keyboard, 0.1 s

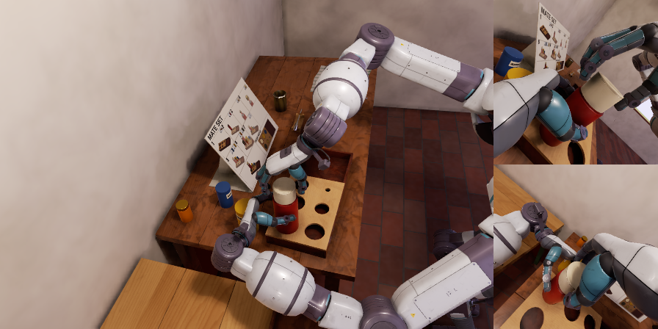R 13 786 707, 0 100 2, -99 0 15, 83, tips 21 7 153, 30 109 154, 6 110 154. L 10 878 711, 92 26 29, 31 0 -95, 71, tips 22 -12 153, 30 -102 155, 6 -104 154. Base. Camera 1027, -9 69 72, 99 13 0

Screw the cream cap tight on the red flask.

R> d1 q9 x1 L> x15
